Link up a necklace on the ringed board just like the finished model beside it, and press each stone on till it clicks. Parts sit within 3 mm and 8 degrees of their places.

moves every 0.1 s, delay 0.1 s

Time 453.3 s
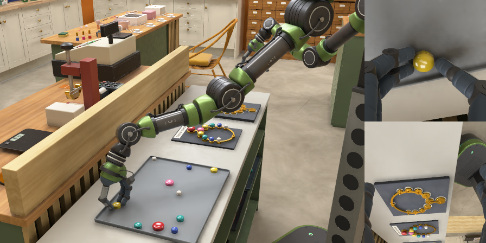C524 R597652778492597475595500468126t500425646i512574647m488574647e660620713 L447690518501600501435501424026t500522645i512479647m488478646e537611561

hold
L501499500t500502500
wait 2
Lt500502501
hold
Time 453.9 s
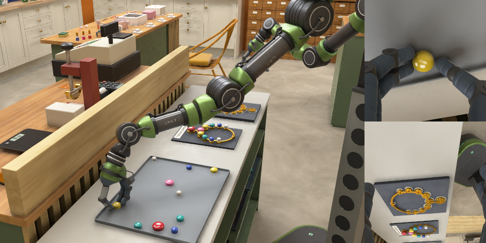C524 R597652778492597475595500468126t500425646i512574647m488574647e660620713 L447690519501600501435501424027t500523646i512479647m488478646e537611561

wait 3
L502500499t500499500i500502500m500501500
Lt500495500i500505500m500505500
Lt500495500
Lt500495500i500505500m500505500
Lt500499500i500505500m500501500
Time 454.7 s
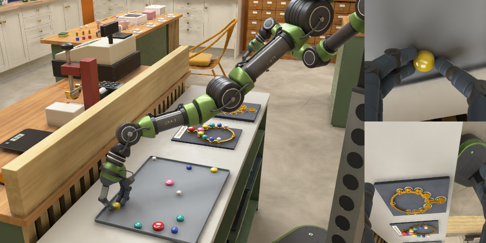C524 R597652778492597475595500468126t500425646i512574647m488574647e660620713 L447689518500600501435501424021t500520646i512483647m488482647e537611560

Lt500497499i500502499m500502499
Lt500494497i500504498m500504498
Li500503498
Lt500493498i500504499m500505499
Lt500494499i500504499
hold
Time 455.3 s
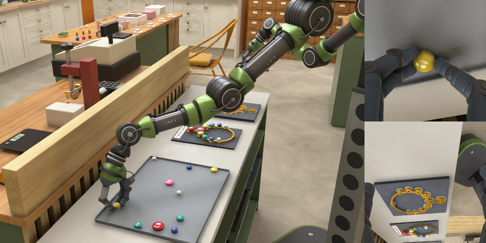C524 R597652778492597475595500468126t500425646i512574647m488574647e660620713 L447690518501600501435501424019t500519645i512483647m488482647e537611560

L502499501
hold
hold
L502498500
L502497500
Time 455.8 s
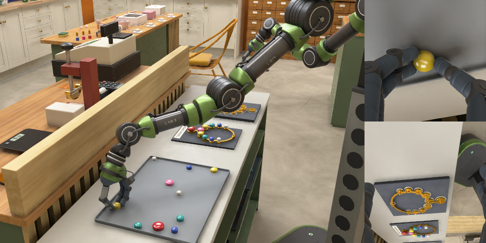C524 R597652778492597475595500468126t500425646i512574647m488574647e660620713 L447690518501600501435501424019t500519645i512483647m488482647e537611561

L502495499
L501494499
L501493499
L501493500
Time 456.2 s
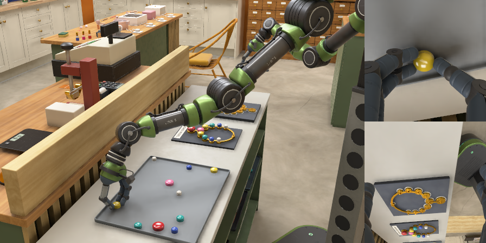C524 R597652778492597475595500468126t500425646i512574647m488574647e660620713 L447688518501600501435501424019t500518645i512483647m488482647e537611561

hold
hold
hold
Lt500497499i500503499m500503499
